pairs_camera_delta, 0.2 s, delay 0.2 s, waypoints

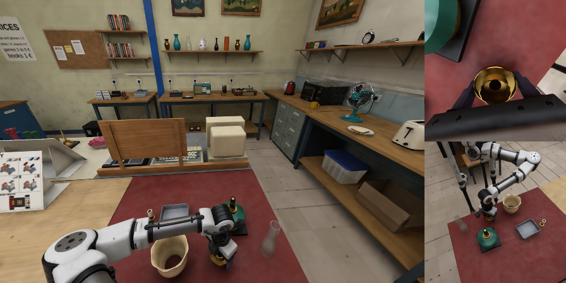R 31 431 577, 0 88 48, 67 36 -65, 78. Base. Camera 1506, 0 -87 -49

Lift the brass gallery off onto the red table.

position x=+0 y=+3 z=+2 rotation rx=+0.2 ry=-0.2 rz=+0.2 grip=+18 | base forward=+0 left=+0 turn_left=+0.0
